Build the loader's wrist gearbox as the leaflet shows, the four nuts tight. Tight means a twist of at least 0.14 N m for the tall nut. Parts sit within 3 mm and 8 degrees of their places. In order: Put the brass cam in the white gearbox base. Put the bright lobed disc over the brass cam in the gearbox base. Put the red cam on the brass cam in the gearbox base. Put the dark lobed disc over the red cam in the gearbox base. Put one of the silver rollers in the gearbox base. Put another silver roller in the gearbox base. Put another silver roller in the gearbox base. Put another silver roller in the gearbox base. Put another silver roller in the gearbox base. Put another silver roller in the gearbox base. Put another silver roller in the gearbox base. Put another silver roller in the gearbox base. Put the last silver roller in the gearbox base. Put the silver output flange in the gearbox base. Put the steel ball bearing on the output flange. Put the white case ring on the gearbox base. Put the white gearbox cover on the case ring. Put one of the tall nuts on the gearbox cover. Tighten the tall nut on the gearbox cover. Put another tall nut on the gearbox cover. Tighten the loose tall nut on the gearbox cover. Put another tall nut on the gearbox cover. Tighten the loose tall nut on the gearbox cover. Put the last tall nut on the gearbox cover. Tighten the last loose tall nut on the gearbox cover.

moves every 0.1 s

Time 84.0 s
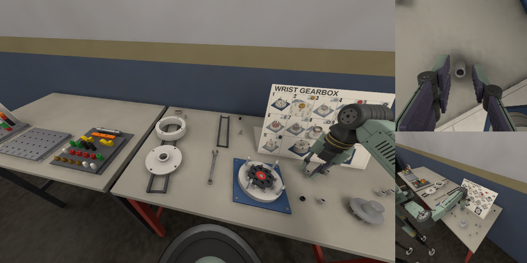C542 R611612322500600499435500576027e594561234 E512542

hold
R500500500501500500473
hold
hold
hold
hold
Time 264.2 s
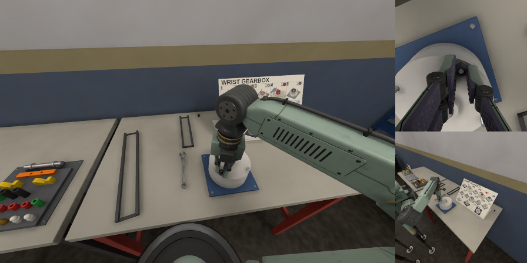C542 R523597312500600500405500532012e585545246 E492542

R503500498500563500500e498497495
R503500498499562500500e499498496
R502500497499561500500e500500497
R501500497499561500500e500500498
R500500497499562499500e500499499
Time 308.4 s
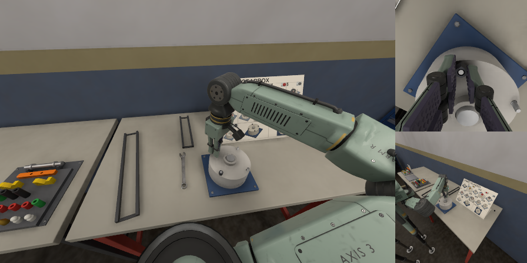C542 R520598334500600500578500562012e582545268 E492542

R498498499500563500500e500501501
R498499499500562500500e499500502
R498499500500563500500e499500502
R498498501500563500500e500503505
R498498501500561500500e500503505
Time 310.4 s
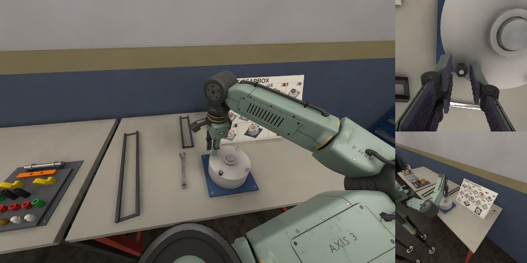C542 R519598334500600500535500407021e583552273 E492542

R501500497500438500500e502509501
R502500498500438499500e501501498
R503500499500438499500e501503499
R503500499500438499500e501500497
R503500499499438500500e500496496
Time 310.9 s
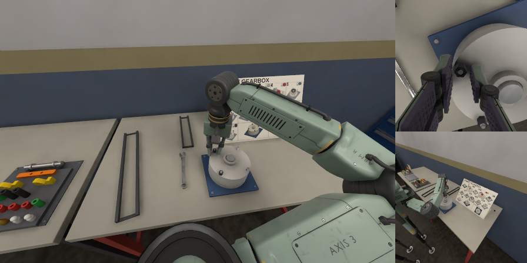C542 R520598334501600501599499489021e584555273 E492542

R503500500499438499500e500499499
R502500501500437500500e500499498
R502500502500437500500e501502499
R502499502500438499500e500498499
R502500503500437499500e500500500
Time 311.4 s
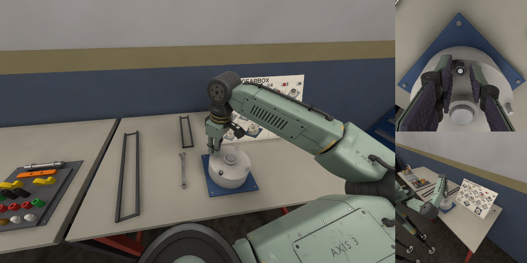C542 R521598334501600501554499584021e584554272 E492542

R502500503500437500500e500501500
R501500503500437500500e500500500
R500499503500437500500e500502503
R499500503500437499500e499498502
R498501503500438499500e499504506
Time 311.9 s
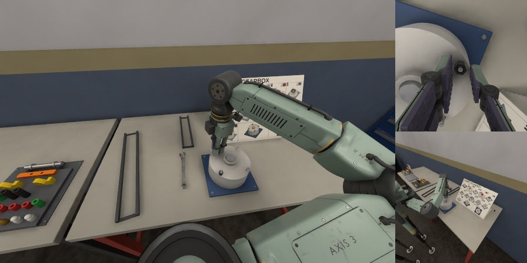C542 R521598336500600501448499585021e584555273 E492542

R498501502500438499500e499500503
R498500501500438500500e500502502
R498500501500437500500e499498501
R497500501500438500500e499502504
R497500500500437499500e499500503
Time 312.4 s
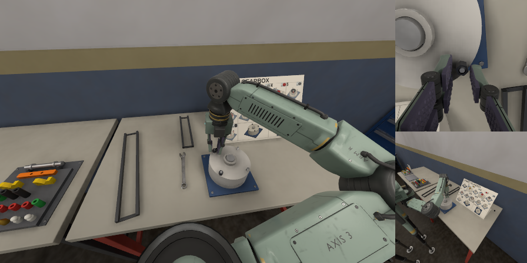C542 R520598336500600501400500491021e584555275 E492542

R498500499500443499500e501509505
R498500499500463500500
R499500500500485500500
hold
hold
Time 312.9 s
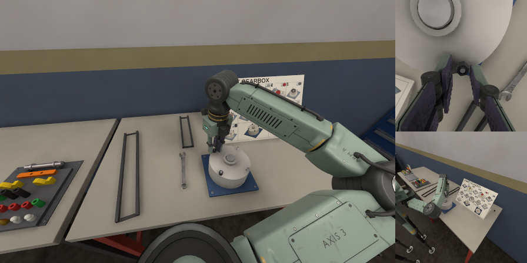C542 R519598336500600501414501449021e584558276 E492542

R501500500499519500478e499490496
R502501500499538501500e498481490
R503500500500552500500
R503500500500559500500e496474486
R504499500500562500500
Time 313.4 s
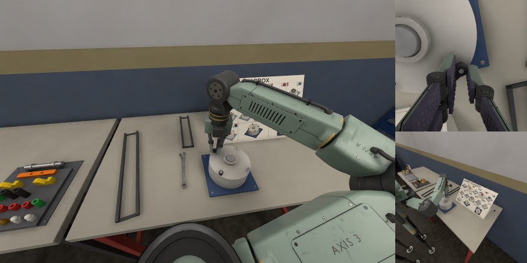C542 R520598336500600500401500512012e583550272 E492542

R504499499500563500500e498486490
R504499498500563500500e500496494
R504499497500562500500e500498495
R503499497500563500500e500499496
R502499497499563500500e500499498
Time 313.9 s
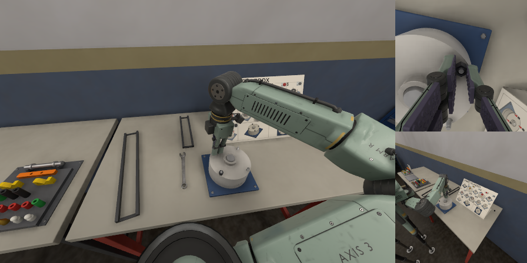C542 R521598335499600500478499597012e582546268 E492542

R501499497499563500500e500500499
R500499497500563500500e500500499
R500499497500563500500e499498498
R499499498500564500500e500499500
R498498499499563500500e499498501
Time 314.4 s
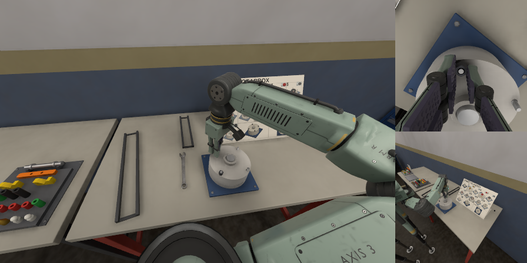C542 R521598334500600500571500570012e582545268 E492542

R498498499500562500500e498497501
R498498500500563500500e499500502
R498498501500563500500e501503503
R498498502500563500500e499499503
R498498502500562500500e499500503
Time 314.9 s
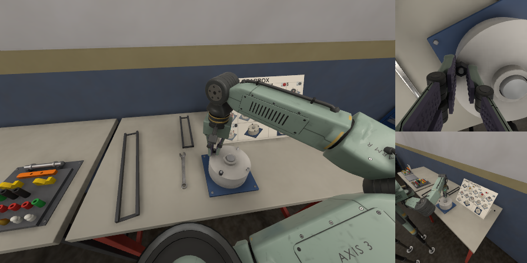C542 R519598333500600500591500458012e582545269 E492542

R499498503501563500500e500504504
R499499504501563500500e500503504
R500499504500563500500e500500502
R501499504500563500500e499500502
R502499503500562499500e498496500
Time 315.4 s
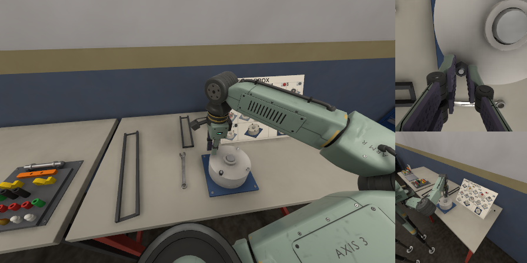C542 R518598335499600500502500400012e582546270 E492542

R502499503500558499500
R502499502500539499500
hold
hold
hold
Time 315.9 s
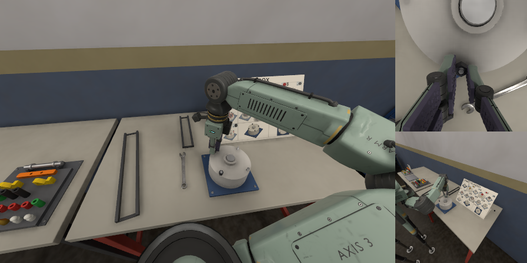C542 R518598335499600500458500409012e580542269 E492542

R502499499500481499514
R501499499500462499509
R502499498500447499500e507524510
R500500497500440500500
R500500497500438500500e506525508
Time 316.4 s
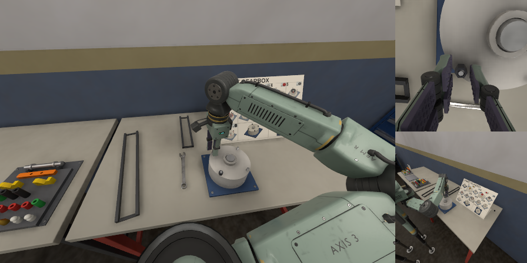C542 R519598334500600500524500403021e583552273 E492542

R501500497500439500500e502510502
R502500497500438499500e501502499
R502499498500438499500e500499499
R502500499500437500500e500497497
R502500500500439500500e500497497
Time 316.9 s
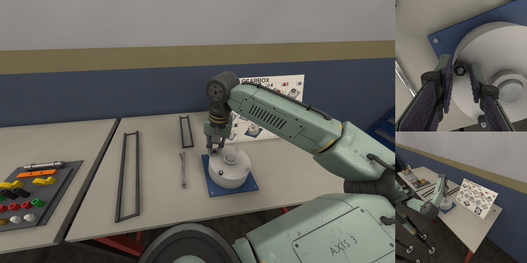C542 R520598333500600500599500489021e584554273 E492542

R503500500500437500500e500499498
R503500501500438500500e500500499
R503500502500438499500e501503501
R502500503500438499500e500500501
R501500503500437500500e500503502
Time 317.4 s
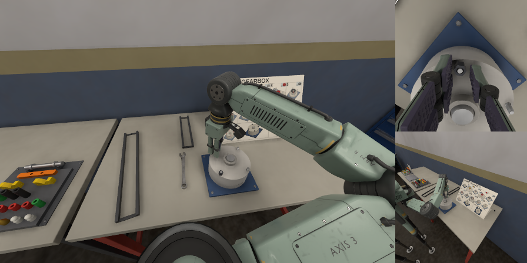C542 R521598334501600500555499583021e584555272 E492542

R501500503499437500500e499498501
R501500503500437500500e499499501
R500500503500438499500e499500503
R499500503500437500500e499498501
R498500503500437500500e499500503
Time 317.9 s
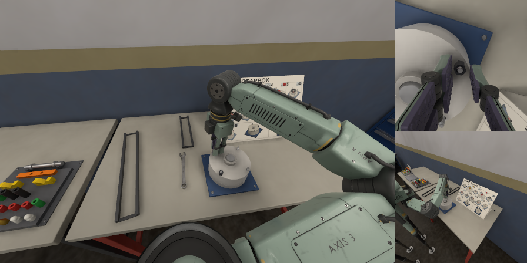C542 R521598336500600500449500586021e584554273 E492542

R498500502500438500500e499498501
R497500502500437500500e500505505
R497500501500438500500e499500503
R497500501500437500500e500505505
R497499499500438500500e499499502
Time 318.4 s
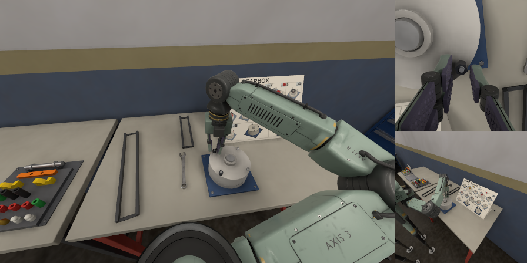C542 R519598336500600500400500493021e583555275 E492542

R497499499500442500500e500504503
R499500499500462500500
R499500500500484500500
R500500500
hold
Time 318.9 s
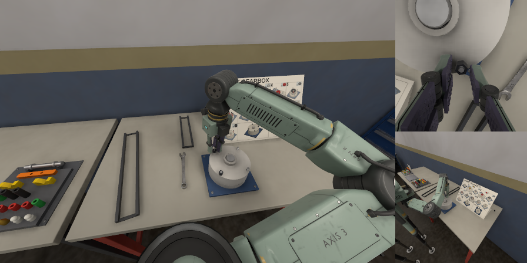C542 R519598336500600500414500450021e584557276 E492542

R501500500500504500479
R501500501500519500500e499490495
R502499501500537500500
R503499500500552500500e497476487
R504500500500558500500e495473486
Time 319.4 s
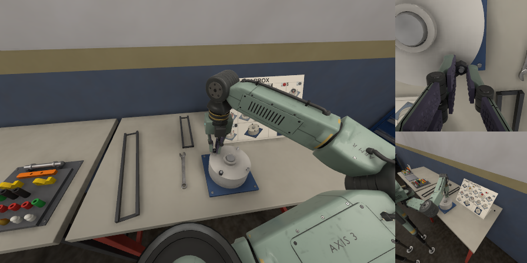C542 R519598336500600500400500504012e583552273 E492542

R504500500500562500500e496480489
R503499499500562500500e498489493
R502500499500562500500e500497497
R502500498500561500500
R501500498500563500500e500499497
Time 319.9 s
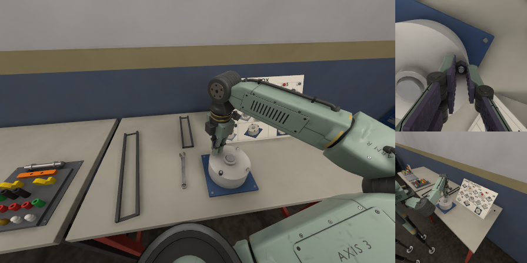C542 R521598336500600500459500591012e582545269 E492542

R501500498500562500500e501504500
R500500498500562500500e500500499
R500500498500563500500e500500499
R499500499500563500500e499496498
R498500499500563500500e500499500
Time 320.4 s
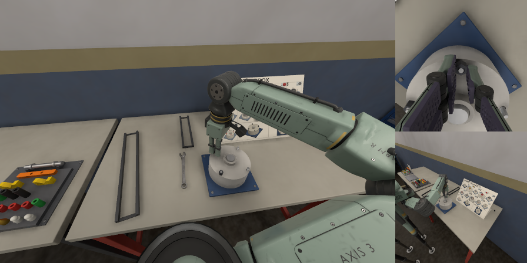C542 R521598334500600500563500578012e582545268 E492542

R497500500500562500500e501502502
R497500500501562500500e501502501
R497500501501563500500e500500501
R498500501501562500500e500500501
R498499502501561501500e498498501
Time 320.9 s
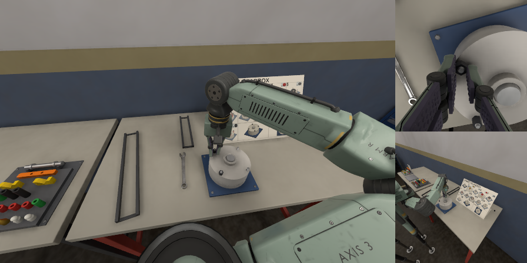C542 R519598333500600500598500478012e582545269 E492542

R499499503501561500500e499500502
R499499503501563500500e500504504
R499499504501562500500e500502504
R500500504501562500500e500500502
R500500504501562500500e499500503
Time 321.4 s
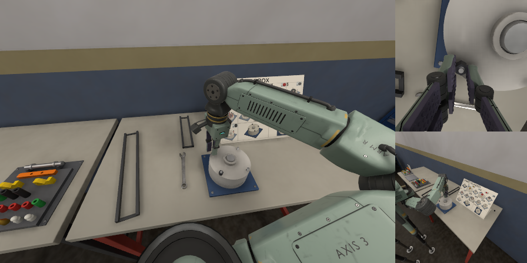C542 R518598334500600500523500403012e581545270 E492542

R501500504500562500500e498496500
R501499503500557500500
R502499502501538499500
R501499501501514499500
hold
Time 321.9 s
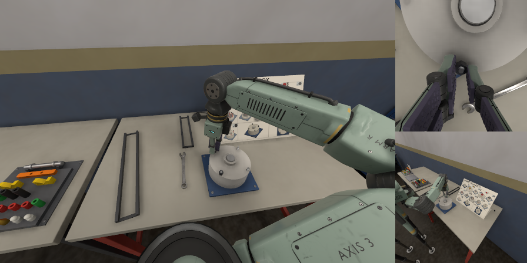C542 R518598335500600500458500409012e580541269 E492542

hold
R501499499500481500515
R501499498500462500509
R501499498500447499500e508525509
R501501497500441499500
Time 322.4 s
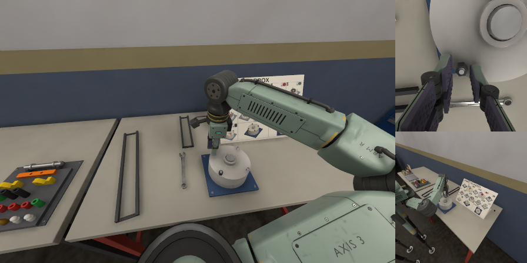C542 R518597335500600501502501400021e582548271 E492542

R501501497500439499500e506525509
R501501497499438500500e503511503
R502500498499437499500e501501499
R503500498500437499500e501502498
R503500499500437500500e501500497
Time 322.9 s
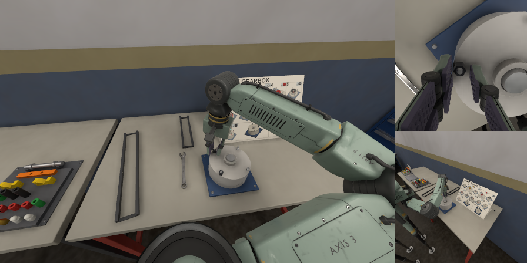C542 R520598333500600501594500467021e584555273 E492542

R503500500500437500500e501499497
R503500500500438500500e500498497
R503501501500437500500e500499498
R503500501500437500500e500502500
R502499502500437500500e500499500
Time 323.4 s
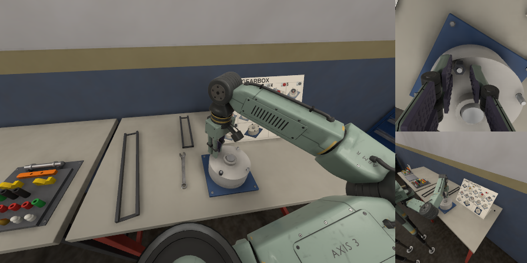C542 R521598334500600500572500569021e584555272 E492542

R501499503500438499500e500502503
R501500503500437499500e499499502
R500501503500437500500e499500502
R500500503500437500500e499499502
R499500503500438500500e499498502
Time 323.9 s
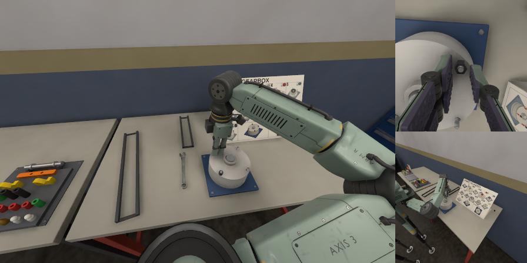C542 R521598335500600500469500595021e584555273 E492542

R498500503500437500500e499501504
R498500503500438500500e498498503
R498500502500439500500e499503505
R497500501500437500500e499499503
R496500500500437500500e500505505
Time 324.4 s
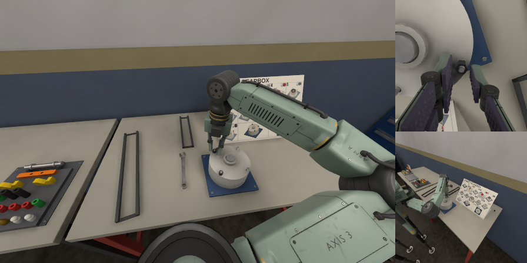C542 R520598336500600500401500515021e583555275 E492542

R496500499500437500500e499500502
R497500499500441500500e500506504
R499500499500463500500
R499500500500484500500
hold
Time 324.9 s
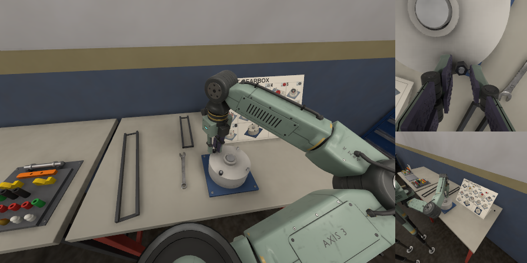C542 R519598336500600500414500450021e583557276 E492542

R500500500
R500500500500504500479
R501500500500518500500e499490495
R502499501500534500500
R503499500500548500500e497478488
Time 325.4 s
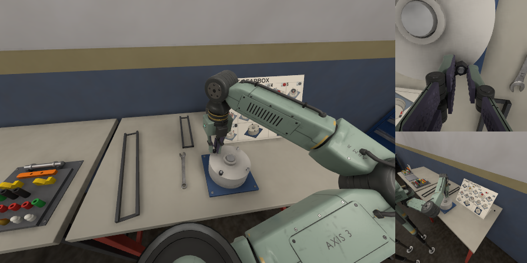C542 R519598336500600500404500472014e583554275 E492542

R503500500500554500500e496475486
R504499499500557500500
R504499499500558500500e498487491
R503499498500559499500e499493495
R503499498500559499500e500498497
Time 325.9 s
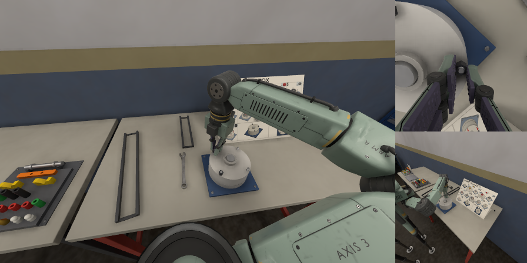C542 R520598336500600500432500573012e582546270 E492542

R503499497500558500500e501502498
R502499497500558500500e501500496
R502499497500557500500e501502498
R501499497500558500500e500499498
R500499497500557500500e501501499
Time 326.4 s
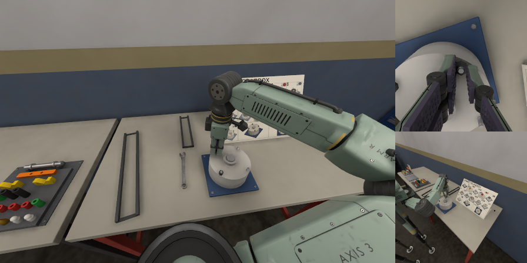C542 R521598334500600500527500596012e582546268 E492542

R500499497500559500500e500501500
R500499498500559500500e499498499
R499499498500559500500e500500500
R499500499500558500500e499499501
R499500500500558500500e499500502
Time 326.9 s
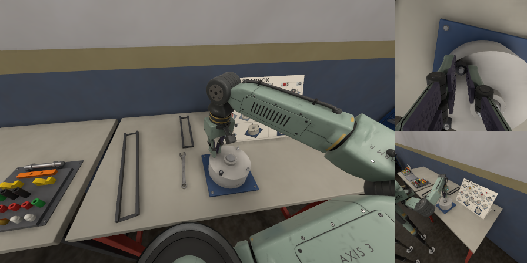C542 R520598333500600500594500535012e582546268 E492542

R498500501500559500500e500501503
R498500501500558500500e499498502
R498499502500558500500e499499503
R498499502500559500500e499498502
R499499503501559500500e499500503
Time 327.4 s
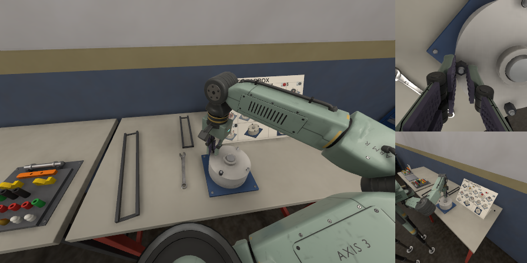C542 R519598334500600500571500430013e582545269 E492542

R499499503501556500500e499500502
R500500499500493500500e500500500
R500500498
hold
hold
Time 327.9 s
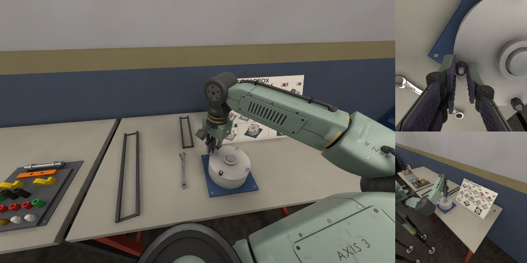C542 R519598334500600500569500427013e582545270 E492542

hold
R500500500500505500500
R500500500500510500500
hold
R500500500500504500500
